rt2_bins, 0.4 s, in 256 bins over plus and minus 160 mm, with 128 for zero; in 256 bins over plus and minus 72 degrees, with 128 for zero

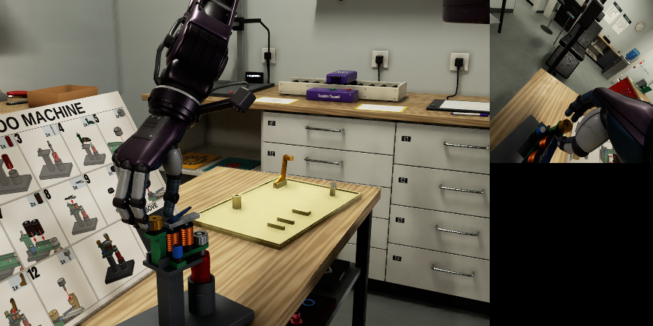R 502 75 171, 0 -1 -100, 65 76 -1, 31, tips 11 17 104, 20 61 105, 5 60 105, -8 33 51, -18 33 46. Base. Camera 435 683 402, -6 -96 -27, -100 7 0

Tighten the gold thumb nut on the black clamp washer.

0 128 129 126 129 128 146 207 129 135 128 128 119 128 129 119 128 127 128 131 128 128 130 128 128 128
